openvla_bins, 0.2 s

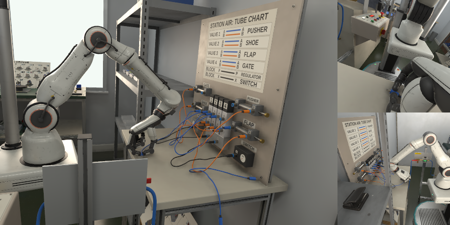R -122 197 1055, -2 100 0, -98 -2 -21, 0, tips 24 54 153, 26 79 155, 10 63 90, -14 60 80, -31 59 73. Base. Camera 1311, 8 -97 -24

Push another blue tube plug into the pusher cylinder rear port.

129 126 127 128 128 128 0 128 128 128 128 128 128 128 129 127 128 129 128 128 128 128 128 128 128
